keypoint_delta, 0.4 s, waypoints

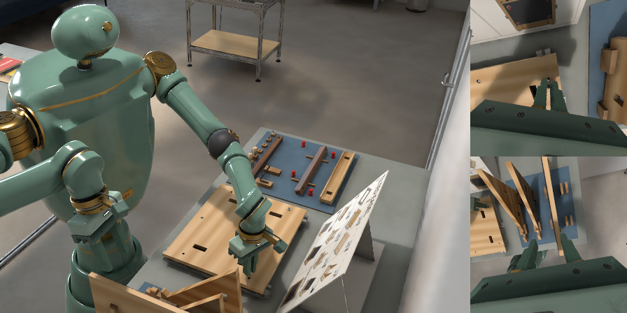R -224 723 696, 23 97 -12, -40 -2 -92, 45. L 61 966 892, 0 100 0, -76 0 -65, 9. Base. Camera 1037, 1 56 83, 100 -2 0

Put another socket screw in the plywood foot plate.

R500500500 L500506501503501503496500497 B500500500
